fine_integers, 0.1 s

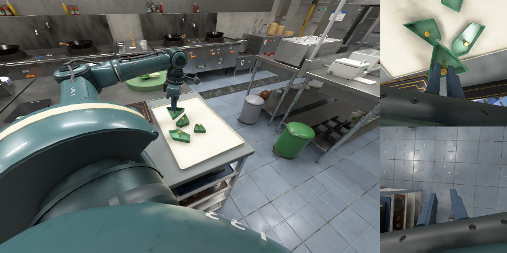R 477 -212 1018, 42 0 -91, 0 -100 0, 25. L 354 501 964, -9 9 -99, -71 -71 0, 12. Base. Head 50 42. Camera 83 64 1305, 48 57 -67, 77 -64 0
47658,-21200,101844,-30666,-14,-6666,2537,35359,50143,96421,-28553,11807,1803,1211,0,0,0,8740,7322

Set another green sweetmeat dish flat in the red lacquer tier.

47642,-21201,101816,-30674,-9,-6670,2537,31207,55310,96421,-28489,11930,1790,40,12,-3,0,8739,7322
